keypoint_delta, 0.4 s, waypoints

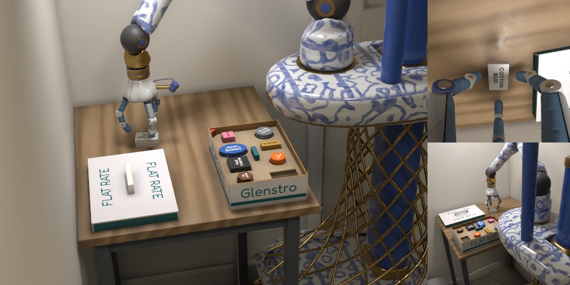R -229 906 1689, 0 100 -1, -50 -1 -87, 69, tips 0 -43 147, 37 21 147, -37 21 147. Base. Camera 959, -2 50 87, 100 5 0

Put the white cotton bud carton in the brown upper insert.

R500512500498499496502499504t500503500i497498500m502499500 B500500500
